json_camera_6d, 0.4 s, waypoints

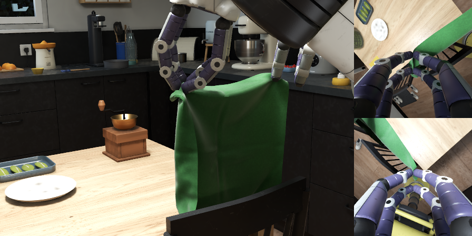R 277 -108 1100, -21 97 12, 19 -8 98, 0, tips 29 -11 236, 29 13 236, -29 11 236, -29 -9 236. L 17 -86 982, -26 90 36, 94 31 -11, 0, tips 30 11 236, 29 -11 236, -29 -13 235, -29 12 234. Camera 1232, -2 -98 -21
{"right": {"position": [0.277, -0.108, 1.100], "rotation": [-0.960, -0.224, 0.165, 0.187, -0.079, 0.979], "gripper": 0.000, "thumb": [0.029, -0.011, 0.236], "index": [0.029, 0.013, 0.236], "middle": [-0.029, 0.011, 0.236], "ring": [-0.029, -0.009, 0.236]}, "left": {"position": [0.017, -0.086, 0.982], "rotation": [0.208, -0.314, 0.926, 0.944, 0.313, -0.106], "gripper": 0.000, "thumb": [0.030, 0.011, 0.236], "index": [0.029, -0.011, 0.236], "middle": [-0.029, -0.013, 0.235], "ring": [-0.029, 0.012, 0.234]}}

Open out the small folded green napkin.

{"right": {"position": [0.277, -0.109, 1.101], "rotation": [-0.963, -0.209, 0.169, 0.189, -0.080, 0.979], "gripper": 0.000, "thumb": [0.029, 0.002, 0.229], "index": [0.029, -0.005, 0.228], "middle": [-0.029, -0.008, 0.227], "ring": [-0.029, 0.010, 0.228]}, "left": {"position": [0.018, -0.085, 0.982], "rotation": [0.208, -0.311, 0.928, 0.942, 0.318, -0.104], "gripper": 0.000, "thumb": [0.029, -0.003, 0.230], "index": [0.029, 0.008, 0.228], "middle": [-0.029, 0.004, 0.228], "ring": [-0.029, -0.003, 0.228]}}
